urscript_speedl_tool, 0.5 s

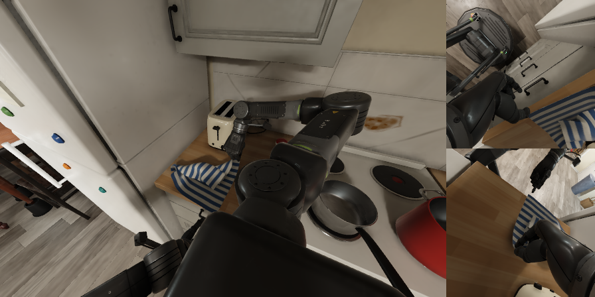R 69 490 481, 13 97 21, -52 25 -82, 0, tips 15 39 125, 20 52 126, 7 45 63, -10 43 56, -22 42 51. L -80 562 207, 38 37 85, 15 -93 34, 25, tips 15 -20 124, 15 -75 126, 6 -43 75, -10 -40 67, -21 -39 60. Camera 563, 0 67 74, 100 0 0

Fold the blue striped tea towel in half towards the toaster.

speedl(in_tool([-0.001, 0.010, 0.001, 0.00, 0.00, 0.00]), a=5) # right
rq_move(255) # right
set_thumb([0.000, 0.000, 0.000]) # right
set_index([0.000, 0.000, 0.000]) # right
set_middle([0.000, 0.000, 0.000]) # right
set_ring([0.000, 0.000, 0.000]) # right
set_little([0.000, 0.000, 0.000]) # right
speedl(in_tool([-0.034, 0.051, 0.092, 0.18, 0.00, 0.00]), a=5) # left
rq_move(189) # left
set_thumb([0.000, 0.000, 0.000]) # left
set_index([0.000, 0.000, 0.000]) # left
set_middle([0.000, 0.000, 0.000]) # left
set_ring([0.000, 0.000, 0.000]) # left
set_little([0.000, 0.000, 0.000]) # left
